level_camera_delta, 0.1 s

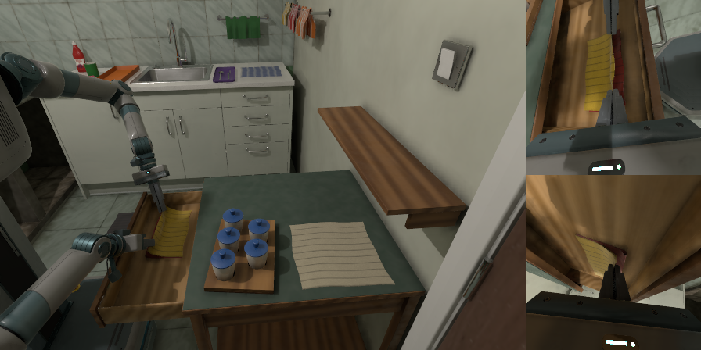R -401 728 701, 19 68 71, -97 24 3, 2. L -413 729 886, 29 81 -51, -96 24 -17, 2. Base. Camera 1437, -1 54 84, 100 2 0

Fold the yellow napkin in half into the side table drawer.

R500500500500500500516 L500500500500500500516 B500500500
